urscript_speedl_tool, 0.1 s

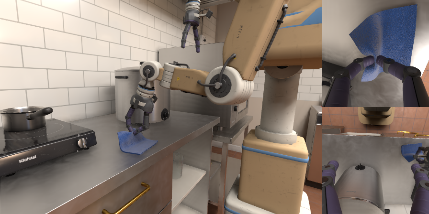R 132 -137 805, 0 100 0, -58 0 -82, 126, tips 0 -74 146, 0 74 147. L -99 197 636, -29 94 17, 83 33 -45, 1, tips 0 9 143, 0 -9 145. Camera 1159, 0 16 99, 100 -1 0

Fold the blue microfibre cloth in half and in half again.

speedl(in_tool([0.000, 0.000, 0.000, 0.00, 0.00, 0.00]), a=5) # right
rq_move(0) # right
set_thumb([0.000, 0.000, 0.000]) # right
set_index([0.000, 0.000, 0.000]) # right
speedl(in_tool([-0.002, 0.096, -0.014, 0.46, 0.00, 0.01]), a=5) # left
rq_move(255) # left
set_thumb([0.000, 0.000, 0.000]) # left
set_index([0.000, 0.000, 0.000]) # left
